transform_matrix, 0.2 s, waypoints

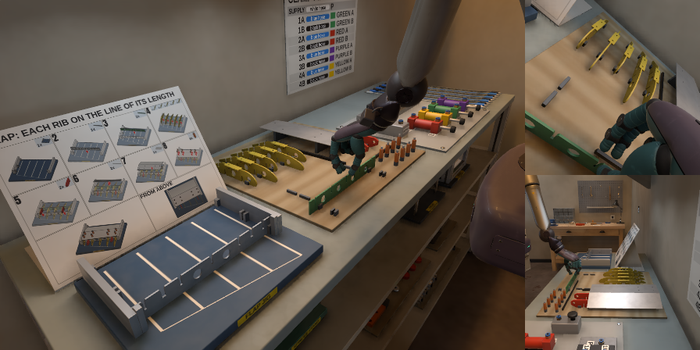R 463 -77 63, 1 0 -100, 100 2 1, 13, tips 15 33 124, 24 61 125, 6 61 125, -10 40 66, -21 39 59. Base. Camera 76 590 444, 63 -62 -46, -72 -69 -7
matrix: -0.016 1.000 0.007 0.463 1.000 0.016 -0.002 -0.077 -0.002 0.007 -1.000 0.063; gripper: 0.013; thumb: 0.015 0.033 0.124; index: 0.024 0.061 0.125; middle: 0.006 0.061 0.125; ring: -0.010 0.040 0.066; little: -0.021 0.039 0.059
base: 0.000 0.000 0.000

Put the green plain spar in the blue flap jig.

matrix: -0.034 0.999 0.037 0.462 0.999 0.034 0.001 -0.079 0.000 0.037 -0.999 0.045; gripper: 0.014; thumb: 0.015 0.032 0.124
